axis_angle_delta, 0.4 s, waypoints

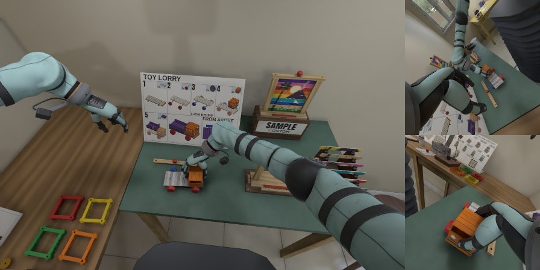R 408 71 49, -34 -3 -94, -7 100 0, 44, tips 12 7 105, 18 64 105, 3 64 106. L 420 300 272, 0 0 -100, -8 100 0, 30, tips 12 -10 104, 12 -68 105, 5 -36 62. Base. Head 6 49. Camera 86 10 685, 63 6 -77, 10 -100 0

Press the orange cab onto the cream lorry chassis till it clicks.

right position: 0.0 0.0 0.0; rotation: -0.98 0.21 0.02 0.1; gripper: 5.2; thumb: 0.0 -0.4 0.0; index: 0.0 0.4 0.0; middle: 0.0 0.5 0.0
left position: 0.0 0.0 0.0; rotation: -0.01 1.00 0.01 0.1; gripper: 3.0; thumb: 0.0 0.0 0.0; index: 0.0 0.0 0.0; middle: 0.0 0.0 0.0
base: 0.0 0.0 0.0
head: 0.1 0.0
